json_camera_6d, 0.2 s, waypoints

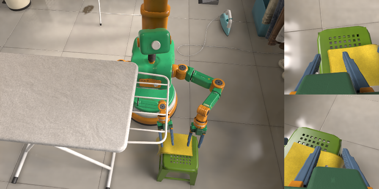R 143 281 1280, 14 97 20, -99 15 -2, 50. L 291 285 1273, -11 88 46, -99 -15 4, 50. Camera 1574, -1 -55 -84
{"right": {"position": [0.143, 0.281, 1.280], "rotation": [0.051, 0.191, -0.980, -0.988, 0.150, -0.022], "gripper": 0.050}, "left": {"position": [0.291, 0.285, 1.273], "rotation": [-0.106, 0.453, -0.885, -0.988, -0.147, 0.043], "gripper": 0.050}}

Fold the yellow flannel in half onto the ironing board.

{"right": {"position": [0.143, 0.294, 1.298], "rotation": [0.051, 0.192, -0.980, -0.988, 0.150, -0.023], "gripper": 0.050}, "left": {"position": [0.291, 0.297, 1.292], "rotation": [-0.105, 0.453, -0.885, -0.988, -0.148, 0.042], "gripper": 0.050}}
